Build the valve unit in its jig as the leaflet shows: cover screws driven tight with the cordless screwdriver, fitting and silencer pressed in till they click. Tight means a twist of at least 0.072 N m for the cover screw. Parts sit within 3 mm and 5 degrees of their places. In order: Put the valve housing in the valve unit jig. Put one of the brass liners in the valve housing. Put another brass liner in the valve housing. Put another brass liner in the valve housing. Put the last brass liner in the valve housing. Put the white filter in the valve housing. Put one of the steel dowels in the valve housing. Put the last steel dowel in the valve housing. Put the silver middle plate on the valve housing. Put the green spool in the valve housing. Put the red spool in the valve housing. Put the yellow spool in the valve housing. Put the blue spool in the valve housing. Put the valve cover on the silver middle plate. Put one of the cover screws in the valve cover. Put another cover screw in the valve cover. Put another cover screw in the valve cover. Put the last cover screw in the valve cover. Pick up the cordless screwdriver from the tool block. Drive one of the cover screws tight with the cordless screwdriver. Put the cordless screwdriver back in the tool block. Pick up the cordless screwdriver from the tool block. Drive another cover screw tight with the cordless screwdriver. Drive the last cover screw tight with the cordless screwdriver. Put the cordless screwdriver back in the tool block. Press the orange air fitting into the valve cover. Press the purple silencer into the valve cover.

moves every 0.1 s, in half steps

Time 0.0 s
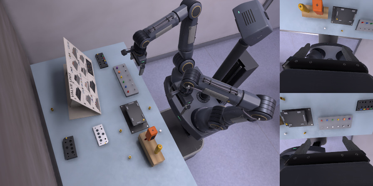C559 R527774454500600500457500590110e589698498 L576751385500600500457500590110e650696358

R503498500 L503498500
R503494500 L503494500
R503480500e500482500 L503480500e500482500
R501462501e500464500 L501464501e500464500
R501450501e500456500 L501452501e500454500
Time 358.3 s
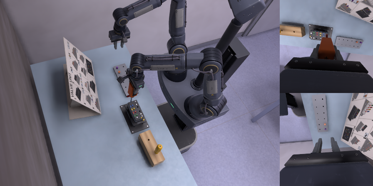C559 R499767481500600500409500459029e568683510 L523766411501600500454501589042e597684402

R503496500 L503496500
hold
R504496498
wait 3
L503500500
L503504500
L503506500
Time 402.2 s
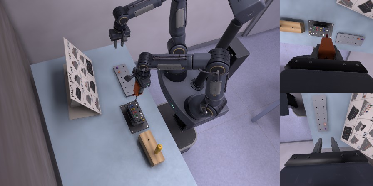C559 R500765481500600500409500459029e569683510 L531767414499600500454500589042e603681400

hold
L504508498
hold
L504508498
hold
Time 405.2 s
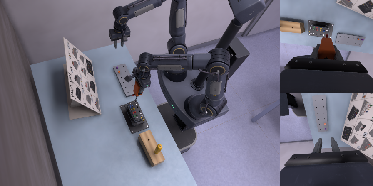C559 R499765481500600500409500459029e569683510 L531767414498600500454499589042e603681400

hold
hold
L504508498
hold
hold
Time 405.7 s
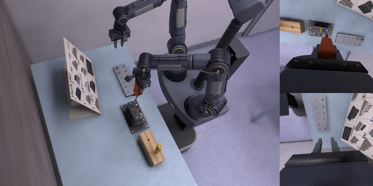C559 R499765481500600500409500459029e569683510 L531767414499600500453499588041e603681400

L504510498
L504506498
hold
L506506500
L506508500
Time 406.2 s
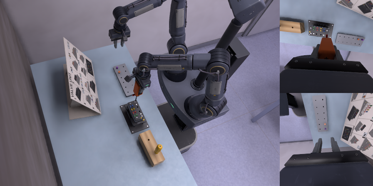C559 R499765481500600500409500459029e569683510 L531767414498600500454499589042e603681400

hold
hold
hold
hold
hold
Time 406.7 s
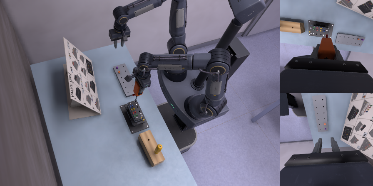C559 R500765481500600500409500459029e569683510 L531767414498600500454499589042e603681400

hold
L507508498
hold
L506508500
hold
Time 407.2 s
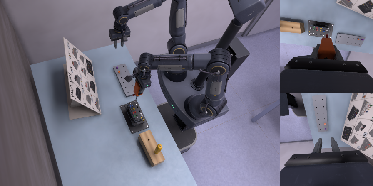C559 R499765481500600500409500459029e569683510 L531768414498600500454499589042e604681399

hold
L507506498
hold
R503496500 L503496500500498500500
hold
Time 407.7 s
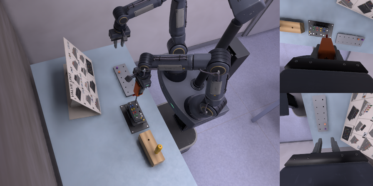C559 R499765481500600500409500459029e569683510 L531768414498600500453499588042e604681399

hold
hold
hold
R504496498 L504496498
hold
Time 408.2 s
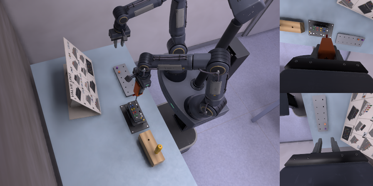C559 R500764481500600500409500459029e569683510 L531768414498600500453500588042e604681400

L504494498
hold
hold
L503494500
hold
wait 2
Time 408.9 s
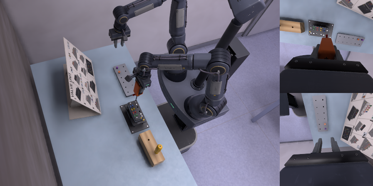C559 R500764481500600500409500459029e569683510 L531767414498600500453499588042e604681400

hold
L504492498
L504484498
L504474496
L502472491
L503480481
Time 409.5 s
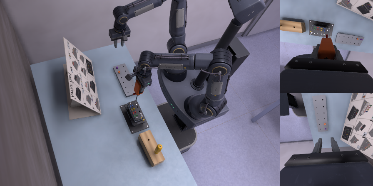C559 R500764481500600500409500459029e569683510 L531763413498600500453499588042e605680398

L504492471
L507498466
L508498464
L504496463500500497500
L503496464
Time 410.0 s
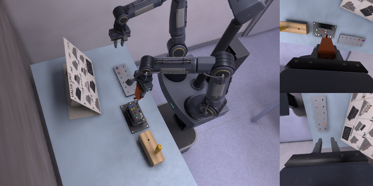C559 R500764481500600500409500459029e569683510 L532762405499600500453500588042e606680395

L504498466
L507498466
L507498466500502500500
L505498464
L505498464
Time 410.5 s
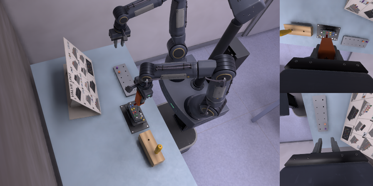C559 R500764481500600500409500459029e569683510 L532763396500600500454500589042e607680391

L507496466
L507496466
L505500467
L506506478
L504508493
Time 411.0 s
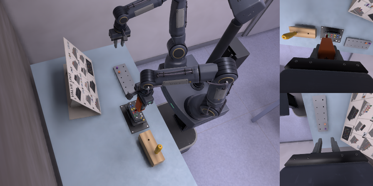C559 R500764481500600500409500459029e569683510 L533763388500600500454500589042e607680388

L504504498
L503500500
hold
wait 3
L500496500
hold
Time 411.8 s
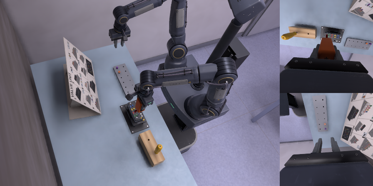C559 R500764481500600500409500459029e569683510 L533764387500600500454500589042e607680388

L500496500
L501498501
L501498501
hold
hold
L503496500
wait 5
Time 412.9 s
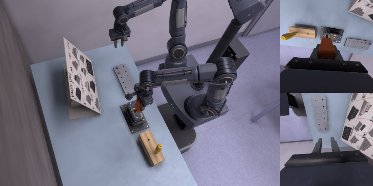C559 R500764481500600500409500459029e569683510 L533764388500600500454500589042e607680388

hold
hold
L503496500
L503494500
hold
L503494500
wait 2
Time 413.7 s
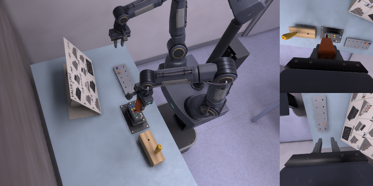C559 R500764481500600500409500459029e569683510 L533764388500600500454500589042e607680388

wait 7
L503498500
L503500500
hold
L503500500
L503500500
L503500500
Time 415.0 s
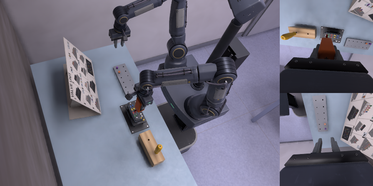C559 R500764481500600500409500459029e569683510 L533764388500600500454500589042e607680388

L503500500
L504500498
L504500498
L501500499
L501500499
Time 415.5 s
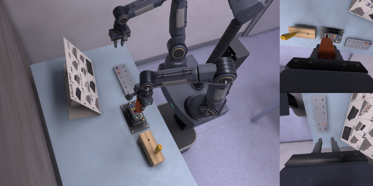C559 R500764481500600500409500459029e569683510 L533765388500600500454500589042e606680388

L503500500
L504500501
L503500500
L503500500
L503502500
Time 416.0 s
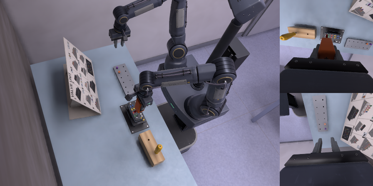C559 R500764481500600500409500459029e569683510 L533766388500600500454500589042e606680388

hold
L503500500
hold
hold
R503496500 L503496500500500500500
hold
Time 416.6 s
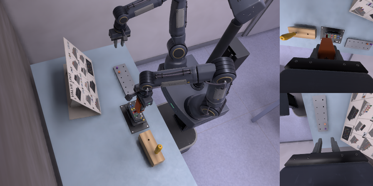C559 R500764481500600500409500459029e569683510 L533766388500600499454501589042e606680388

hold
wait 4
L501498499
L501500499
L503500500
hold
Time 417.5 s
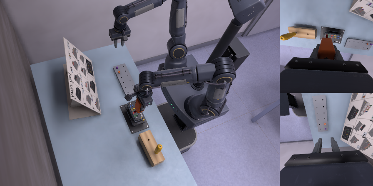C559 R500764481500600500409500459029e569683510 L533766388500600499454501589042e606680388

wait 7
L503498500
hold
hold
hold
hold
R503496500 L503496500
L503494500
L503490500
L503490500
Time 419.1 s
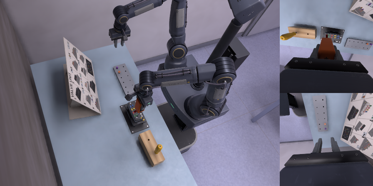C559 R500764481500600500409500459029e569683510 L533766388500600499454501589042e606680388

L503492500
hold
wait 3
L504496498
hold
hold
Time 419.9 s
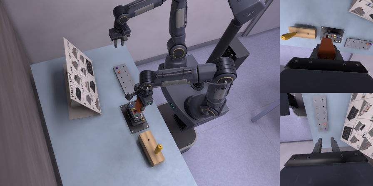C559 R500764481500600500409500459029e569683510 L533765388500600499454501589042e606680388

hold
hold
hold
hold
L501496499
hold
hold
L503498500
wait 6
L503496497501500501500
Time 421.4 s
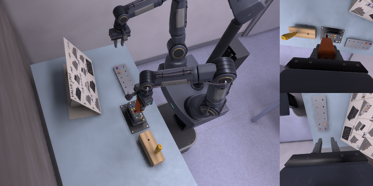C559 R500764481500600500409500459029e569683510 L533765388500600499454501589042e606680388

hold
L504496498501500501500
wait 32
L504498498
hold
hold
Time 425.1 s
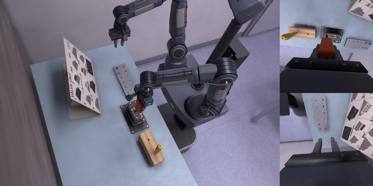C559 R500764481500600500409500459029e569683510 L533765387499600500454500589042e607680387

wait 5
L503498500
L503500500
L503502500
hold
L503500500
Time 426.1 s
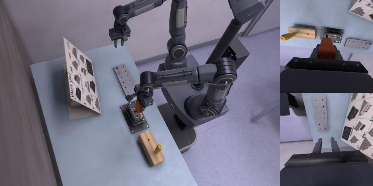C559 R500764481500600500409500459029e569683510 L533766387499600500454500589042e607680387

L503500500
L503500500
L503500500
L503500500
L503502500
hold
R501496499 L503496500
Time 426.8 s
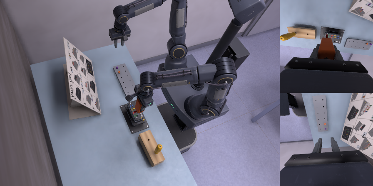C559 R500764481500600500409500459029e569683510 L533766387499600500454500589042e606680388

hold
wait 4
L503500500
L503504500
L503506500
hold
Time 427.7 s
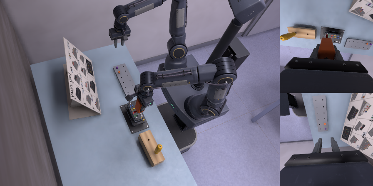C559 R500763481500600500409500459029e569683510 L533766387499600500454500589042e606680388

hold
hold
hold
hold
hold
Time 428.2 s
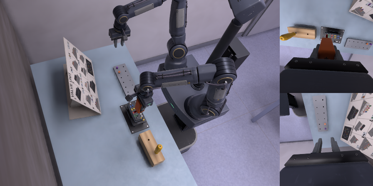C559 R499763481500600500409500459029e569683510 L533766387499600500454500589042e606680388

L503504500
hold
hold
hold
L504504498
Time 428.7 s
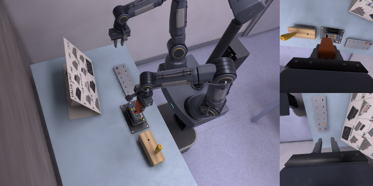C559 R499763481500600500409500459029e569683510 L533766387500600500454500589042e606680388

hold
hold
L503504500
hold
hold
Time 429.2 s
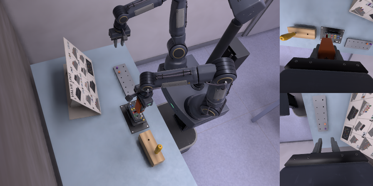C559 R499763481500600500409500459029e569683510 L533767387499600500454500589042e606680388

hold
hold
hold
hold
R503496500 L503496500
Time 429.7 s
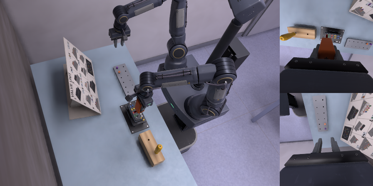C559 R499763481500600500409500459029e569683510 L533767387500600500454500589042e606680388

hold
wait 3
L503498500
L503502500
L503506500
L503510500
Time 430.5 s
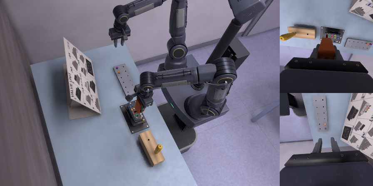C559 R500763481500600500409500459029e569683510 L533767387499600500454500589042e606680388

hold
hold
L504508498
L504506498
hold
